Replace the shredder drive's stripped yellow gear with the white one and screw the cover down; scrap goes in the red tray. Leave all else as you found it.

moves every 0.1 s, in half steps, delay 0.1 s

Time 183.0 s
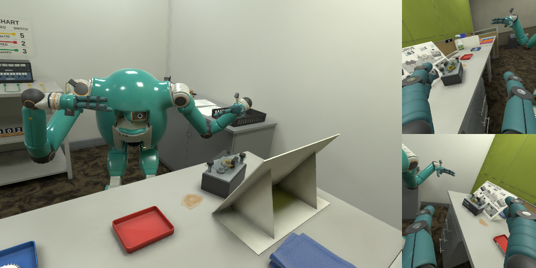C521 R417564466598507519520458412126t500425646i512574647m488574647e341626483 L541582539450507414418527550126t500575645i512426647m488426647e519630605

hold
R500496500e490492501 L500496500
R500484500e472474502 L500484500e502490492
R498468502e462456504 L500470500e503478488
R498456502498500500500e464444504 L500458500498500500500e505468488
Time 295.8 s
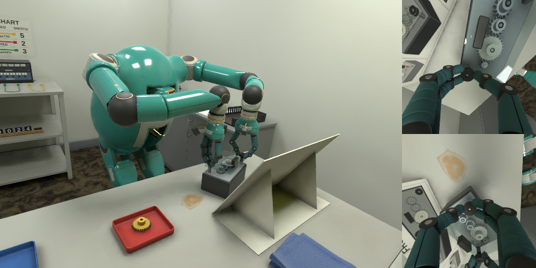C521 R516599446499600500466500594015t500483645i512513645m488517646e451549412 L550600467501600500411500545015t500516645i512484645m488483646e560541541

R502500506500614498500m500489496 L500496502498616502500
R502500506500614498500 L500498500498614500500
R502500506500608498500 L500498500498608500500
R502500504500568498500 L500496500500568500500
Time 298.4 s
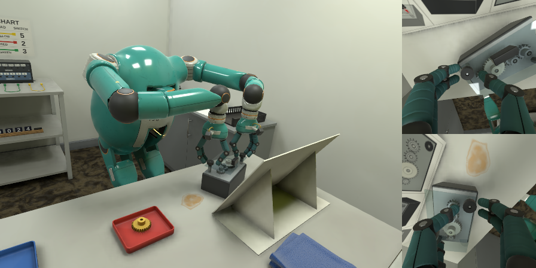C521 R517599447500600500400500509034t500474645i512524646m488524647e452546412 L550599467500600500420500439034t500526646i512475646m488475647e560543540

R500500502500384502500 L502500498502384500500
R500500502502386500500 L502500498502384500500
R498500500502384500500 L502500500502384500500
R498498500500384500500 L502500500502386500500
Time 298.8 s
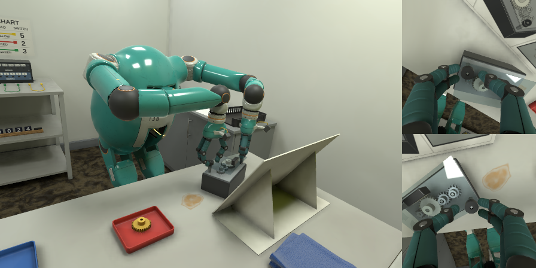C521 R517599447500600500428500430034t500474645i512524646m488524647e452544412 L550599466499600500495500400034t500526646i512475646m488475647e560544540

R498498500500384500500 L502500500502384498500
R498500500500386502500 L500500502502386498500
R498502500500384502500 L500500502502384500500
R500500500502384502500 L502500502502384500500
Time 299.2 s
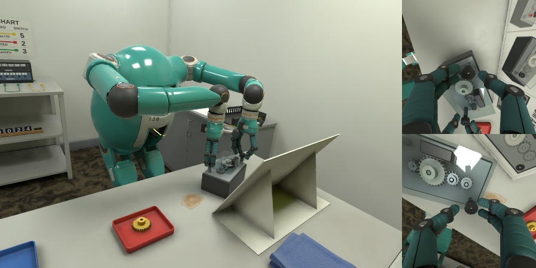C521 R517599447500600499496500400034t500474645i512524646m488524647e451543411 L550599467500600500564500424034t500526646i512475646m488475647e560545540

R500500500502384500500 L502500502502384500500
R498500498500384500500 L500500502502384500500
R498500498500386500500 L500502502502386500500
R498500498500384502500 L500502502502384500500
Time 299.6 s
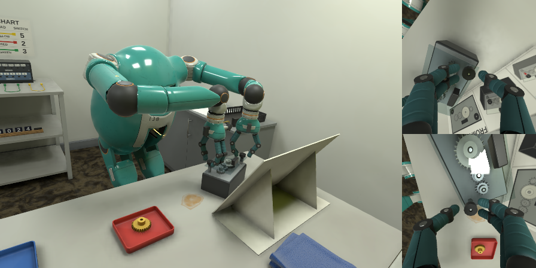C521 R516599447501600500574499432034t500474645i512524646m488524647e451542411 L550599467500600500600500500034t500526646i512475646m488475647e560547541

R500500498500384502500 L500500502502384500500
R500500498502384502500 L500500500502384498500
R500500498502392500500 L498502500502394498500
R500500498500432500500 L498500500500434500500
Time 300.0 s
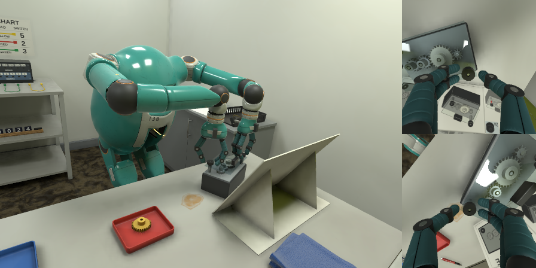C521 R516599447500600501599500512034t500474645i512524646m488524647e451540411 L550599467501600500565500576034t500526646i512475646m488475647e559549541

L500500500500476500500
hold
L500500500
Rt500504500i500497500m500496500 Lt500496500i500504500m500504500
R500500500500504500500t500511500i500489500m500488500 L500500500500504500500t500488500i500511500m500512500
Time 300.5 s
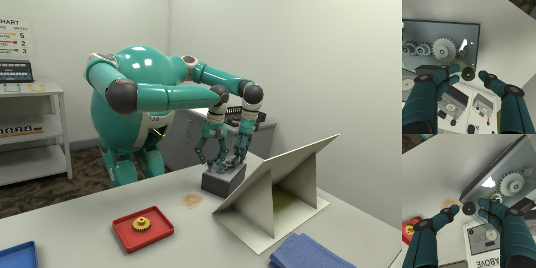C521 R516599447500600500595500531034t500474645i512524646m488524647e451540411 L550599467501600500549500587034t500526646i512476646m488475647e559550541

R500500500500508500500t500511500 L500500500500508502500t500488500i500511500m500512500
R500500500500510500500t500503499i500498500m500498499 L500500500500512502500t500495498i500504499m500504499
R500502500500520500500t500508496i500496498m500494497 L500500500498520500500t500489495i500507497m500507497
R500502502500554500500t500516493i500491496m500488495 L500500500498554500500t500482491i500512494m500513494
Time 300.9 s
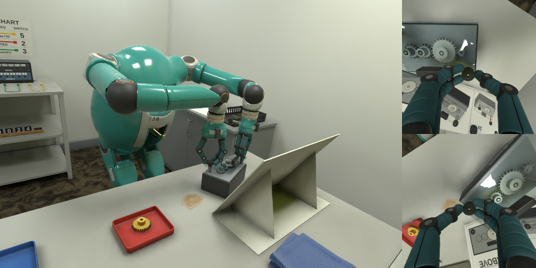C521 R516599447500600500596500527019t500481646i512515646m488517647e451540411 L550599467500600500553500585018t500519646i512483647m488483647e559549541

R500500502498590500500t500519492i500487495m500484494 L500498498498590500500t500480491i500513495m500514494
R500498502498606498500i500489496 L500498498500606500500t500486494i500509497m500510496
R502498502500612498500t500518492i500489496m500482494 L500498498498612500500t500484494i500510497m500511496
R500498502500612498500m500482493 L498498496498612502500t500482492i500511496m500513495
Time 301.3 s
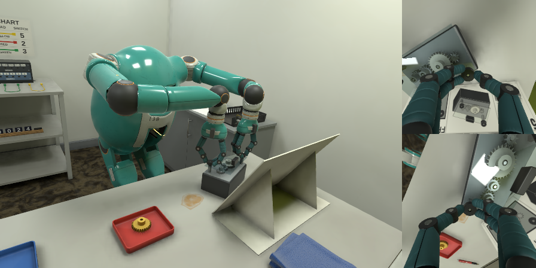C521 R516599447500600500595500469015t500483644i512513645m488517646e451541411 L551600467500600500591500542015t500517645i512485645m488484646e560548541

R500498504500612500500 L498498496498612502500t500484494i500510497m500511496
R500498504500610500500i500488495 L498498496498612500500t500482492i500511496m500513495
R500498504500612498500 L496498498498612500500t500481491i500513495m500514495
R500498504500610498500 L496498498498610500500
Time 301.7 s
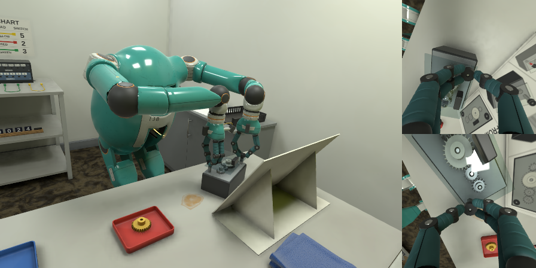C521 R517599447500600500541500409015t500484644i512514645m488517646e451542411 L551600467500600500592500460015t500516645i512485646m488484646e560546541

R500498504500610500500 L496498498498612500500
R500498504500612500500 L494496498498612500500
R500498504500612498500 L494496498498612500500
R500498504500612498500 L494498500498612502500
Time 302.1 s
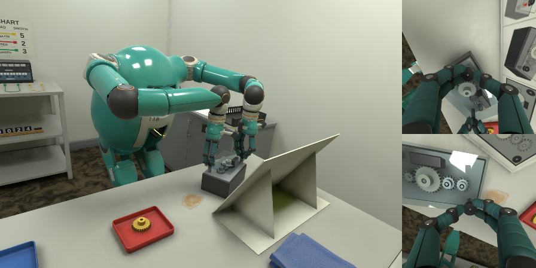C521 R517599447500600500450500413015t500484644i512514645m488517646e451545411 L551600466500600501523500403014t500516644i512485646m488484646e560544540

R500498506500610500500 L494498500498612502500
R500498506500610500500 L494496500498612500500
R500498506500608498500 L494496502498608500500
R500498506500590498500 L496496502498592500500
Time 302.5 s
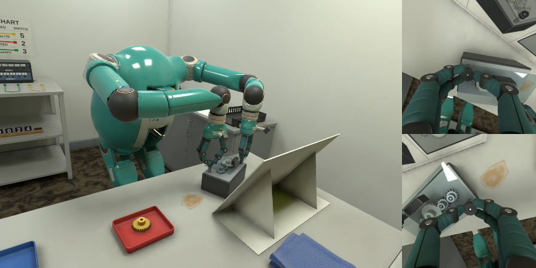C521 R517600446500600500405499468015t500484644i512514645m488517646e451546412 L550600466500600501452501412014t500516644i512485646m488484646e560543540

R500498506500570498500 L496496502498572502500
R500498506500562500500 L496496502498562502500
R500498508500560500500 L496498502498560500500
R500498508500560498500 L498496502500560500500
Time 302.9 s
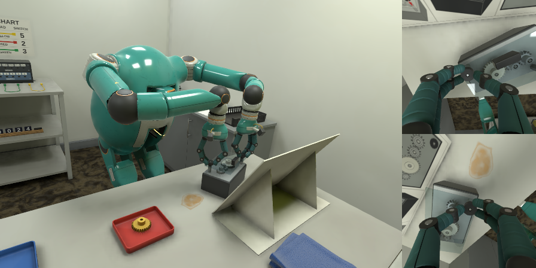C521 R517600446499600500405500532015t500484644i512514645m488517646e451548412 L550600467500600500409500459014t500516644i512485646m488484646e560542541

R500498506500560498500 L498496502500560500500
R502498506502560498500 L498496502498562500500
R502498506500558498500 L498496502498560502500
R502498508500560498500 L498498502500560502500
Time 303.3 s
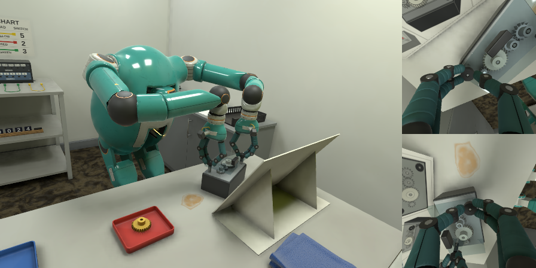C521 R517600446500600500425500566014t500484644i512514645m488517646e451549412 L550600467501600500400501497014t500516644i512485646m488484646e560542541

R502498508500558500500 L498498502500558500500
R502498506502544500500e502496502 L498496500498546500500
R502498506502528498500 L500496500498530502500t500483492i500515494m500515493
R500500502500494500500e502504500 L500500502500494500500
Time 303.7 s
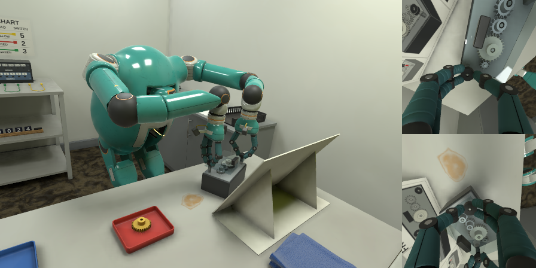C521 R516600446499600500457500590014t500484644i512513645m488516646e451549412 L550600467501600500407501536014t500515644i512484646m488484646e560541541

hold
hold
hold
hold
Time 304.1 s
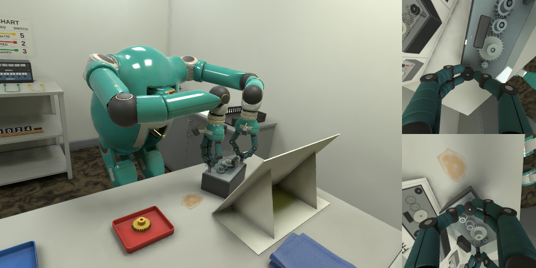C521 R516600446499600500454500589014t500484644i512513645m488516646e451550412 L550600467501600500406501534014t500516644i512484646m488485646e561542541

R500500502500522500500
R500500502498544500500
R500498502498554500500
R500498502500554498500
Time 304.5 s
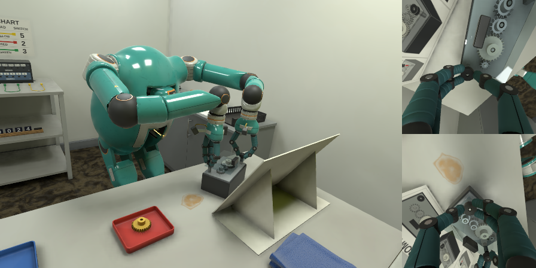C521 R516600446499600499473500596014t500484644i512513645m488516646e451550412 L550600467501600500406501534014t500516644i512484646m488485646e561542541

R500500502500542498500
R500500500500480500500 L500500500
hold
hold
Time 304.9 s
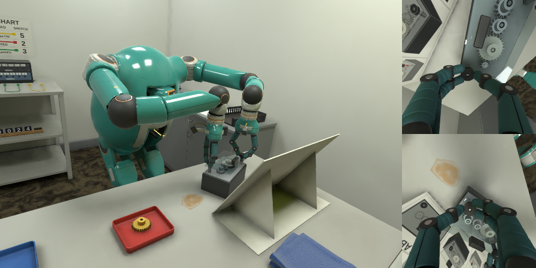C521 R516600446499600500479500598014t500484644i512513645m488516646e451551412 L550600467501600500406501534014t500516644i512485646m488485646e561542541

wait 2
R500498500t500509497i500494498m500492498 L500498502t500491497i500508498m500507498
R500496500t500499500i500499500m500499500 L500496502t500501500i500501500m500501500
R500492500t500499500i500501500m500501500 L500494500t500502500i500499500m500499500
R500488500t500498500i500503500m500502500 L500488500t500502500i500498500m500498500
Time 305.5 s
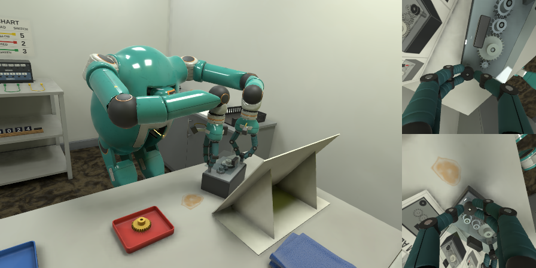C521 R516599446499600500479500598017t500482645i512514646m488517647e451550412 L550599467501600500406501534017t500518645i512483646m488484646e561542541

R500474500t500497499i500504499m500503499 L500472500t500503499i500497499m500496499
R500458500500498498500t500492500i500509500m500508499e502464494 L500458502498498498500t500508500i500492500m500492500
R496448496495486488500t500483501i500518501m500516500e485450483 L502450506488486495500t500516500i500483500m500483500
R489444491493474478500t500478501i500524502m500522501e463456474 L507444512477474491500t500522501i500478501m500478501
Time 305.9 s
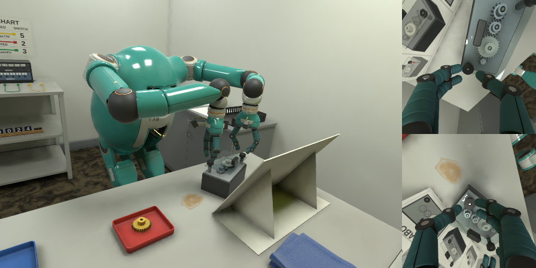C521 R516593446501600499477501597029t500476645i512521645m488523646e451546411 L550593467502600498405502532028t500523645i512478646m488478646e561539541

R485448489490466470500i500519501 L509446516469466490500t500518500m500482500
R485456489486462465500 L509456516463462490500t500511500i500490500
R483460487482462463500 L511460517460462492500
R483456485480462465500e432496474 L513456517460462496500m500498500
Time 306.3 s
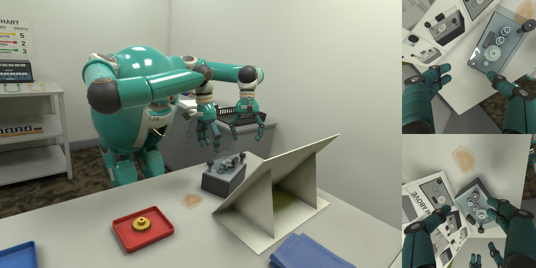C521 R514582443526596493455518588068t500457645i512542647m488542647e441539405 L552582470512596475401514505067t500543645i512459647m488458646e565535554

R483450483478462465500t500499500e431496478 L513452519458462498500i500499500
R481450481474464465500 L515450519456464500500
R481450483472466467500m500501500 L515450519456466502500
R483454485472470469500 L513454519458470504500
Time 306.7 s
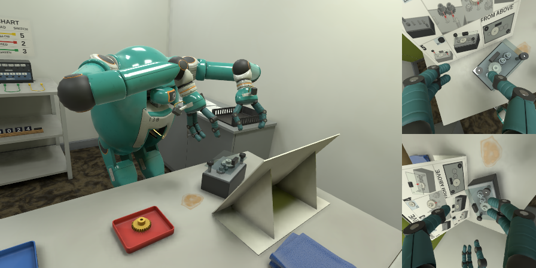C521 R510571439553584487442547567069t500456645i512542647m488542647e425538400 L555571474524584451404511473069t500544645i512458647m488457646e566534570

R487466487477478477500 L509464514468478504500
R491478490483486485500 L506478508478486503500
R496488494491492490500 L506490504488492503500
L504496504494496500500
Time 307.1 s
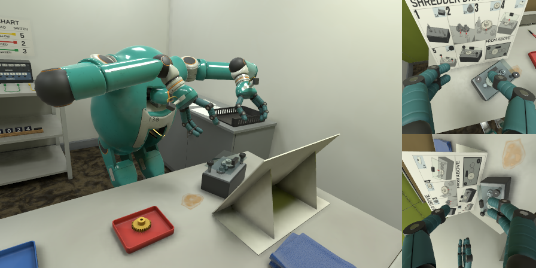C521 R508564437568572484442565549070t500456645i512542647m488543647e412535399 L557564476530572437409501458069t500544645i512458647m488457646e565534582

R500498500 L500496500498498500500
R500500500500500500500 L500498500
hold
R500500500
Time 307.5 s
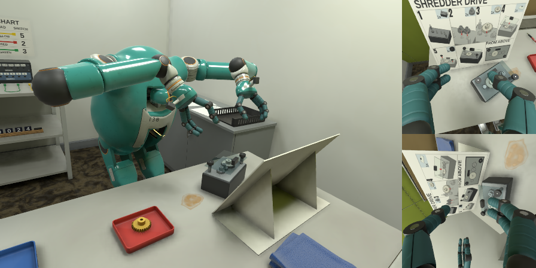C521 R508564437568571484442566549070t500456645i512542647m488543647e412535399 L557563476530571437410500457069t500544645i512458647m488457646e565534582

hold
hold
hold
hold
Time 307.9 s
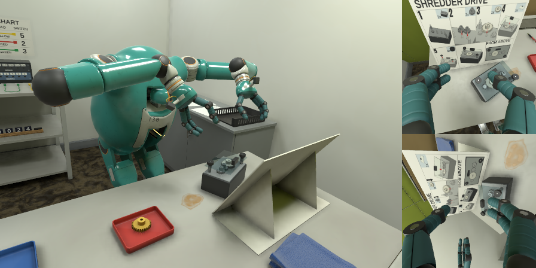C521 R508563437568571484442566549070t500456645i512542647m488543647e412535399 L557563476530571437410500457069t500544645i512458647m488457646e565534582

hold
hold
hold
hold
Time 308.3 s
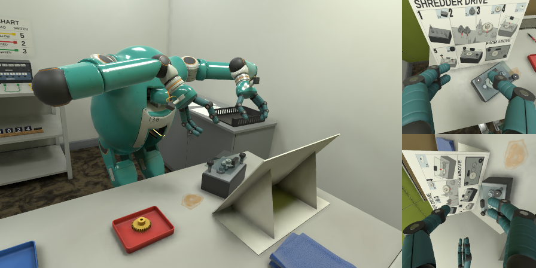C521 R508563437568571484442566549070t500456645i512542647m488543647e412535399 L557563476530571437410500457069t500544645i512458647m488457646e565534582

done
